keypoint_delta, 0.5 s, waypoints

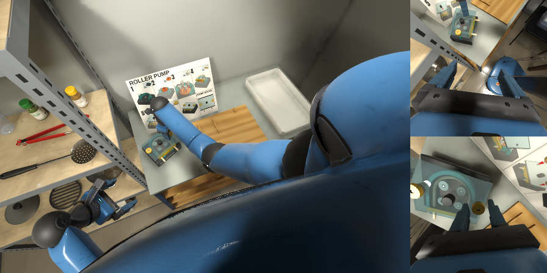R -177 818 451, 0 100 0, 29 0 96, 42. L -282 656 129, 27 82 51, 75 15 -64, 94. Camera 912, 0 88 47, 100 0 0

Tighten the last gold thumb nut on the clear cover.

R500500500533501511468500490 L500500500
